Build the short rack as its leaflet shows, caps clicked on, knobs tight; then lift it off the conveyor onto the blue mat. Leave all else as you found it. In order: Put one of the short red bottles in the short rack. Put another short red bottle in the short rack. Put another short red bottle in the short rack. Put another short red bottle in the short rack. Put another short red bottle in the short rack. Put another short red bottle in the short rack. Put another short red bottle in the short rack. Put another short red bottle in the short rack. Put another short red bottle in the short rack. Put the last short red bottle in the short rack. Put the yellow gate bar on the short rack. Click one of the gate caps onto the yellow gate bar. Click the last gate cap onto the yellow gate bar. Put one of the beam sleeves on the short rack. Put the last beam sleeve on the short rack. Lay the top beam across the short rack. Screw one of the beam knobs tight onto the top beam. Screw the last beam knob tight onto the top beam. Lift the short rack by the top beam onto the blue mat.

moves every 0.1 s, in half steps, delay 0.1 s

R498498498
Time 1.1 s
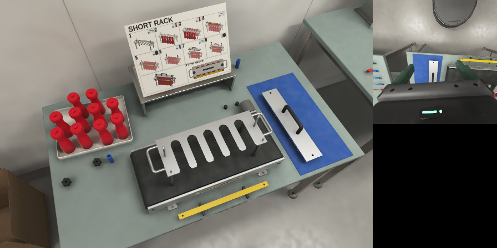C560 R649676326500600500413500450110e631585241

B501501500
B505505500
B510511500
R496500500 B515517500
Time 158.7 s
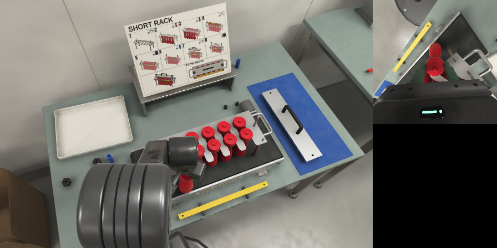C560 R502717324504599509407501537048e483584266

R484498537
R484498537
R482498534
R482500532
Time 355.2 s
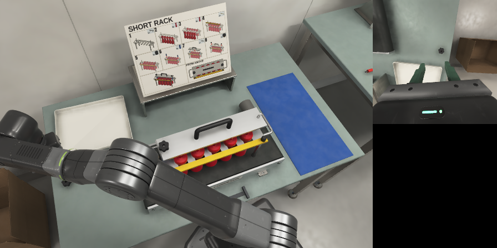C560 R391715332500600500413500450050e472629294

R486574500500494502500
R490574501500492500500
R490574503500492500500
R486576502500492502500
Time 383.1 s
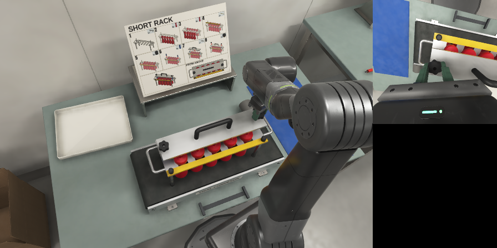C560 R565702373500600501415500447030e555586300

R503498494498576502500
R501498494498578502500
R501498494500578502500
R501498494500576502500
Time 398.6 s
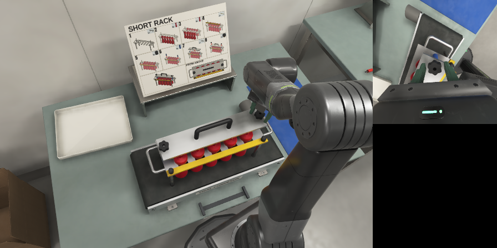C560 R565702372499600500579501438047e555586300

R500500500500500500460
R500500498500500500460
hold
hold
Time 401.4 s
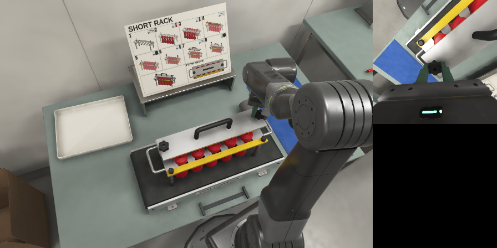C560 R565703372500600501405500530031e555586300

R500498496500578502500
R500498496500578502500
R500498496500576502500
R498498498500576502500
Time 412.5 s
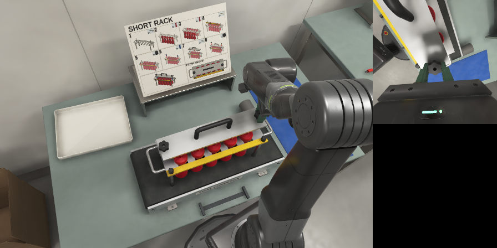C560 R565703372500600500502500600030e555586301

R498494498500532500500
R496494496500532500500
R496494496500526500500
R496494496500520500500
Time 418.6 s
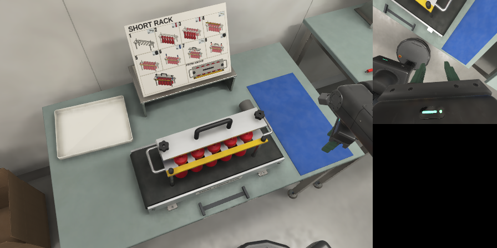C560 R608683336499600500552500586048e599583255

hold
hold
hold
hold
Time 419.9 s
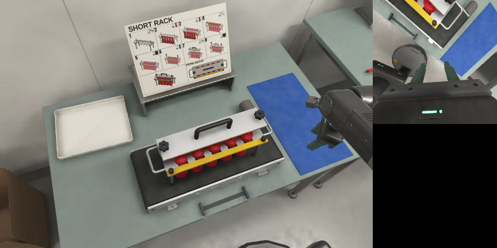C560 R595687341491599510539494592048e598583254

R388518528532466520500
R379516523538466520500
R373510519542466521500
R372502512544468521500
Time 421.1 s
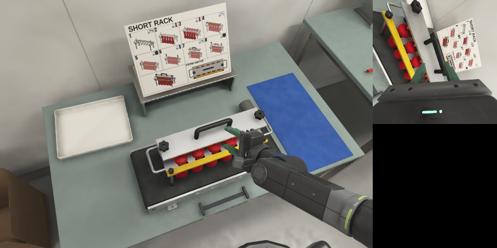C560 R531688343451552570500420560048e589584251

R493486469531506489500
R501488470528506487500
R509492473524508486500
R513492475522508486500
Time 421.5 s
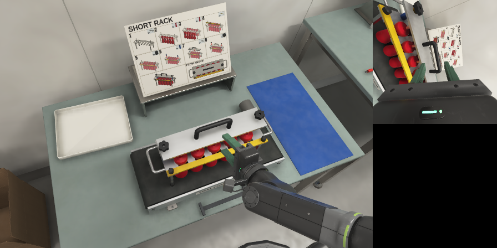C560 R530685337459538583495408540048e587583249

R512494479515506488500
R512496485511506491500
R509498491507504495500
hold
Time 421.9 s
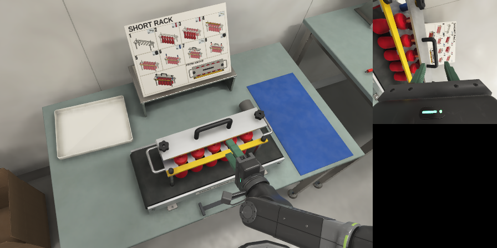C560 R533684333466532589489405530048e586583248

R502498500502500500500
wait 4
R500500500
hold
hold
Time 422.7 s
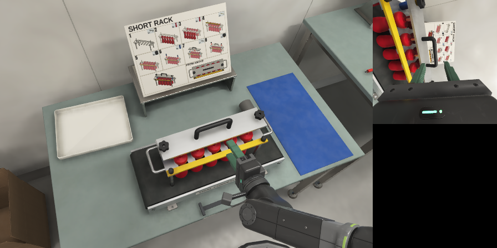C560 R533684333466531589489405529048e585584248

R497502512500500500491
R491506523
R488514539
R483518550
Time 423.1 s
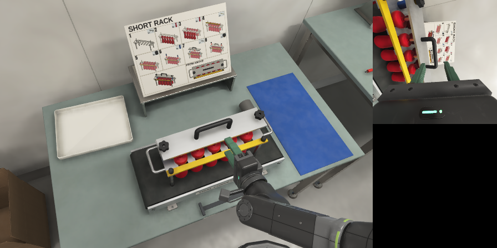C560 R531685336466531589489405529048e583584250

R480520556
R480520556
R478518552
R479516548
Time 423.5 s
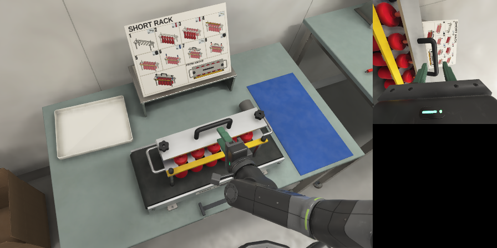C560 R527689348466531589489405529039e574588259

R484512538
R491508531
R493508529
R493508529
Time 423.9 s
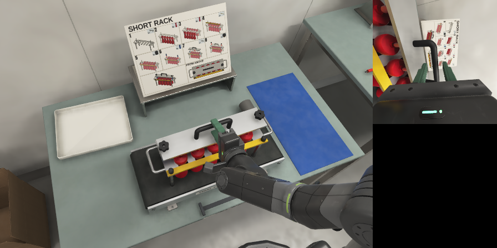C560 R523692357466531589489405529039e568591266

R493508527
R493508525
R492506521
R494504515
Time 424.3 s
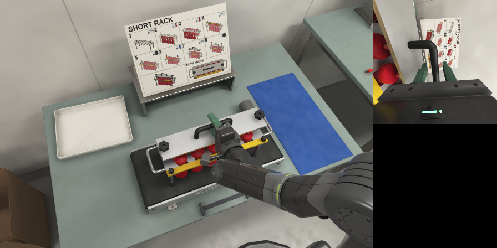C560 R521694363466531589489405529039e565594271

R497500506
hold
R502498498
hold
hold
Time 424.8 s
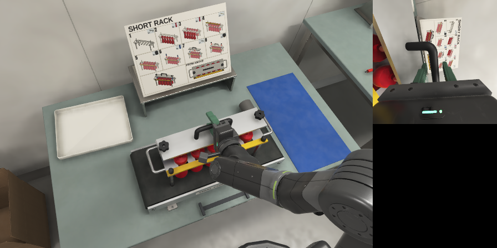C560 R520695365466531589489405529039e564595273

hold
hold
R502498496
hold
hold
hold
R502498500500500500461
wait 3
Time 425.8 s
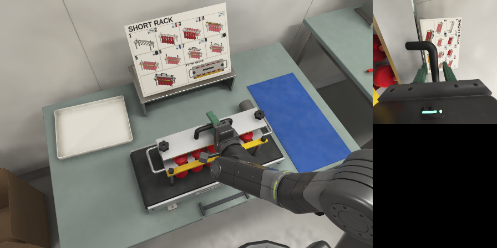C560 R520695365466531589489405529039e564595273

hold
hold
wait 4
R500492498
R500488498
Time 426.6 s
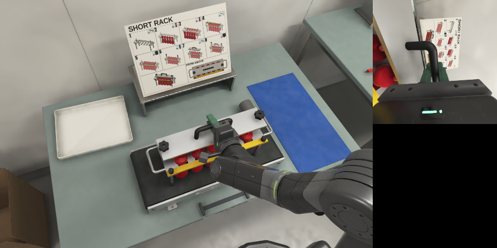C560 R520695365466531589489405529016e564595273

R500482500
R500476500
R500472500
R500468498
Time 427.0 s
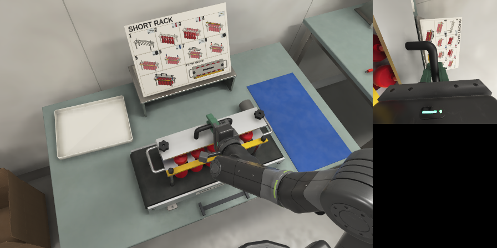C560 R520694365466531589489405529016e565595272

R503468494
R505458492
R505456492
R505458494
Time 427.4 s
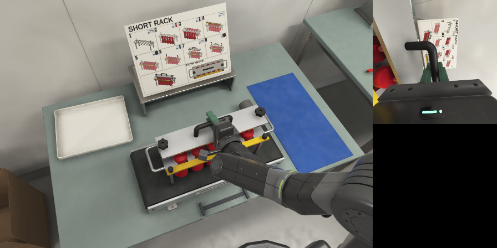C560 R520689365466530589489405528016e567593270

R502462496
R502460498498500500500
R504462496
R505464494
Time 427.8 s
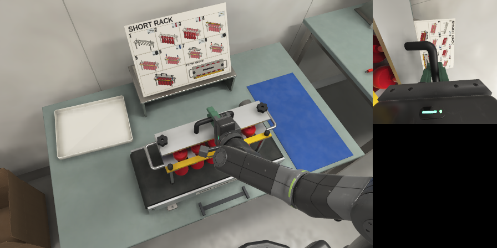C560 R520683365466531589489405529016e572590266

R503466494
R504468496
R504472496
R506476497
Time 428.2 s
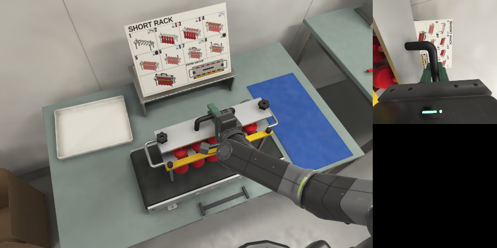C560 R520679365466531589489405529016e576588263

hold
hold
hold
hold
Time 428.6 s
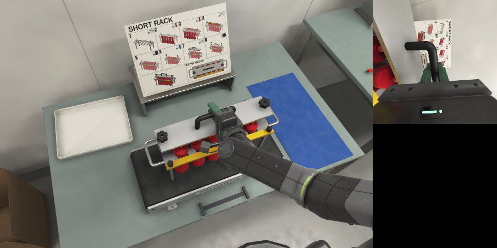C560 R520677365466531589489405529016e577588262

R505490494498500498500
R507490495
hold
R507490495
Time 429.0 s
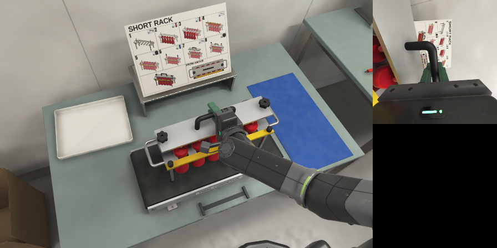C560 R520677365466531589489405529016e577588262

hold
hold
hold
hold
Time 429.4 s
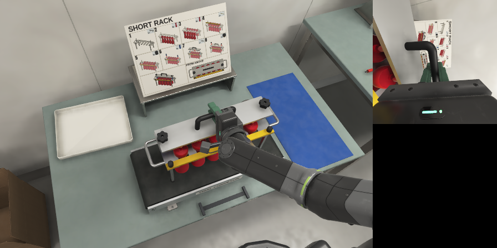C560 R520678365466531589489405529016e577588262

hold
hold
hold
hold
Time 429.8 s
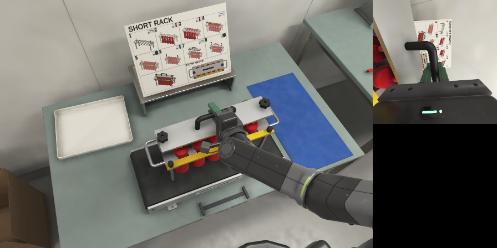C560 R520678365466531589489405529016e577588262

hold
hold
hold
hold
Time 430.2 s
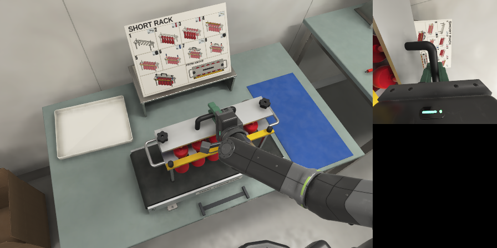C560 R520678365466531589489405529016e577588262

hold
R512490497498502498500
R520490502498506500500
R528490505498508500500
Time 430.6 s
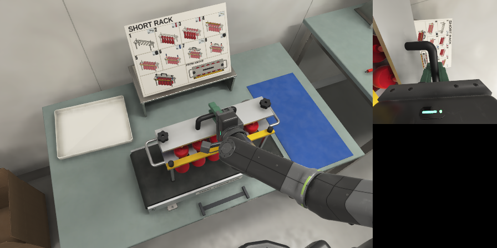C560 R521678365467531589489405529016e577588262

R530490505500508498500
R533490508500510498500
R539492510498512500500
R547492515498516500500
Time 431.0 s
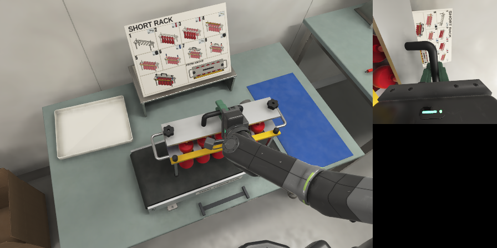C560 R527678368474531592491405530016e578588263

R551490515498516500500
R554488518498518498500
R556486518500520498500
R556486518500520500500
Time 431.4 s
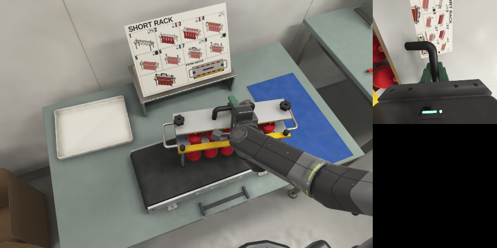C560 R538678373487532594495405531016e579588265

R556486518498520500500
R556484518498520500500
R556484518498520500500
R556486518500520500500
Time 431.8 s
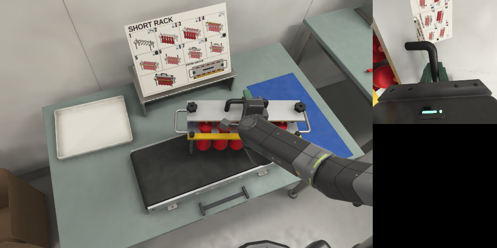C560 R550678378502531595500405532016e581588267

R554488520500518500500
R552488522498518500500
R554486522498520500500
R554486518500520500500
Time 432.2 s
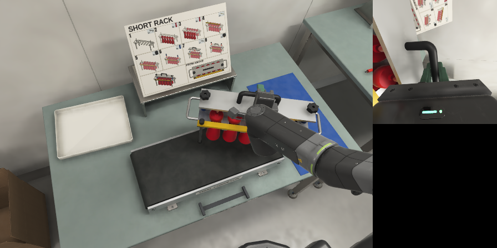C560 R562678384516532593505405531016e582589271

R557486516500520500500
R555484514500520500500
R555484512498520500500
R555484514498518500500
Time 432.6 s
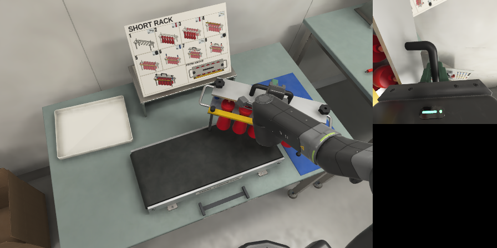C560 R575678389531531590510405529016e583591275

R555484514500518500500
R555486514500520500500
R553488514500520500500
R551488514500520500500
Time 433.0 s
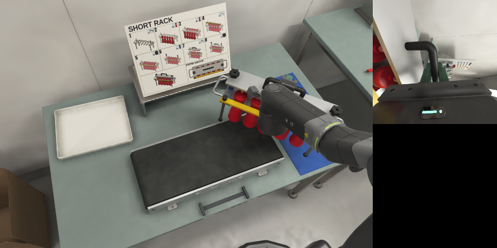C560 R587678394545531584514405528016e584592280

R551486515500518500500
R549486515498518500500
R549484515498520500500
R547484515500520500500
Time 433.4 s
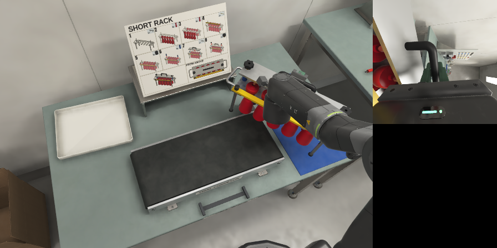C560 R599678398557531576517405526016e586595286

R549484515500520502500
R551484515500518502500
R551484514500518500500
R551484514500518500500
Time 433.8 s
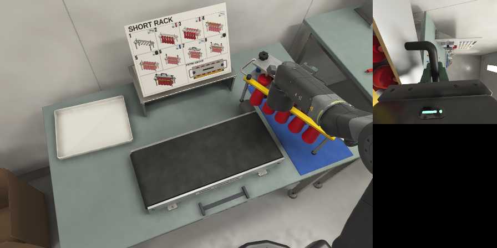C560 R611678403568531566522405522016e588598292

R551486514500520500500
R551484514500520500500
R549482515500518502500
R547482515500518502500
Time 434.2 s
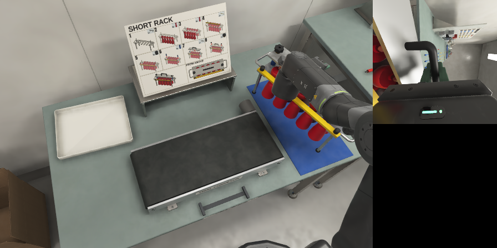C560 R623678407578531554524405519016e591602299

R545482513500518500500
R539486510500518500500
R533486508500518500500
R524488505502516502500
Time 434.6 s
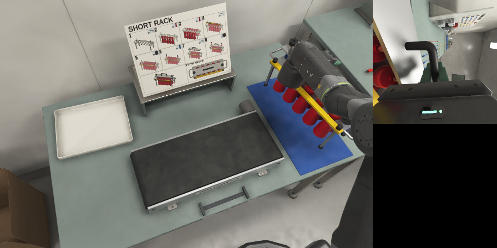C560 R633678411585530542526405515016e594607306

R516490502502514502500
R512494501500510500500
R514498503
R514504503
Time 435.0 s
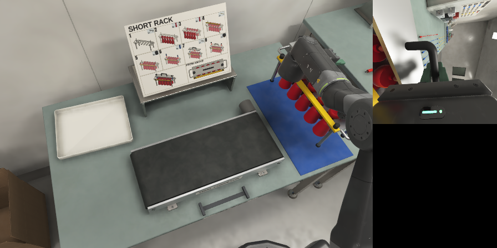C560 R637680413589530533528405512016e595612311

R514506503500500502500
R510510501
R504512500500500502500
R498514496
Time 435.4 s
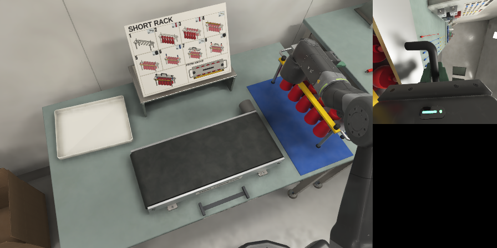C560 R641685415589530533528405512016e597615315

R497516494
R497518494
R497518494
R497518494
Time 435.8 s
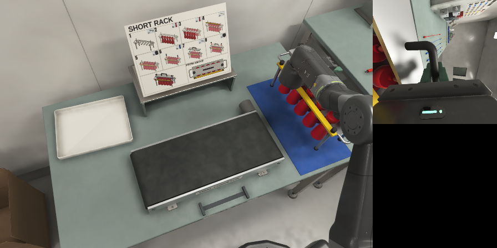C560 R641692415589530534528405511016e597617317

R495518493
R495516493
R495514493
R496516496
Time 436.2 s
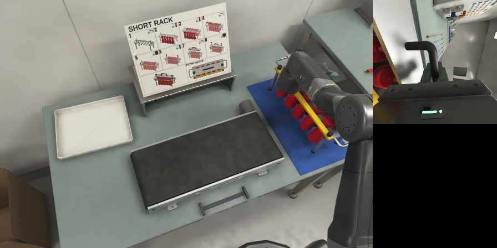C560 R641699414589530534528405511016e596621320

R498518498
R498514498
R496510496
R495504493
